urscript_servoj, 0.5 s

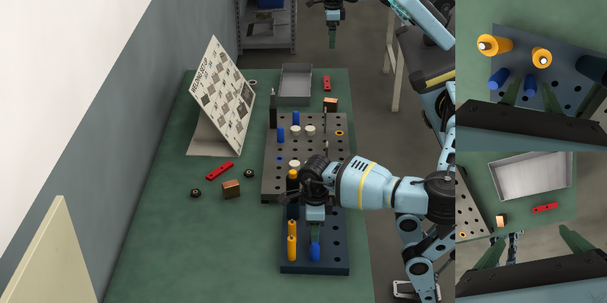R joints 143 78 -93 117 -74 108 -139, 389 -403 236, 0 1 -100, -1 -100 -1, 110. L joints 115 76 -92 102 89 -87 27, 461 456 68, 0 0 -100, 0 -100 0, 43. Torso joints 407. Base. Camera 493 1579 1165, 13 -80 -59, -99 -11 -7
servoj([2.4966, 1.3651, -1.6182, 2.0355, -1.2925, 1.8826, -2.4214]) # right
rq_move(0) # right
servoj([2.0093, 1.3222, -1.6068, 1.7886, 1.5522, -1.5132, 0.4699]) # left
rq_move(156) # left
set_torso([0.407])
set_base([0.000, 0.000, 0.0000])

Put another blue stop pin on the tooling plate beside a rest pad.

servoj([2.4968, 1.3668, -1.6180, 2.0362, -1.2926, 1.8829, -2.4221]) # right
servoj([2.0236, 1.3243, -1.5933, 1.7914, 1.5612, -1.5393, 0.4699]) # left
rq_move(220) # left
